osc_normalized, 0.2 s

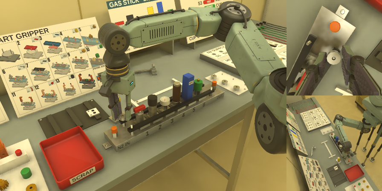R 621 187 76, 0 0 -100, 87 50 0, 28. Base. Camera 96 460 526, 69 -47 -55, -58 -81 -4

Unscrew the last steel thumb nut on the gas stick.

[0.000, -0.001, 0.002, 0.006, -0.001, -0.224, 0.75, 0.000, 0.000, 0.000]
